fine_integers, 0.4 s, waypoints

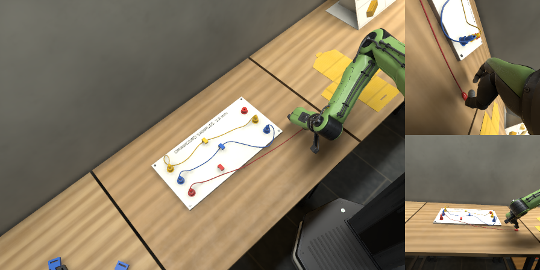R 122 -458 34, -47 -21 -86, 46 -89 -3, 11, tips 17 28 107, 17 66 108, 6 43 74, -10 40 66. Base. Camera 684 17 1104, -16 -48 -86, -91 41 -6
12168,-45759,3414,28534,7021,-7981,1108,1746,2838,10653,1737,6561,10809,644,4331,7389,-999,4026,6603,0,0,0

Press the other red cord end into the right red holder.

11197,-46402,3284,28581,6115,-7939,1112,1737,2775,10650,1730,6621,10808,642,4313,7356,-998,4025,6612,-25,0,-2
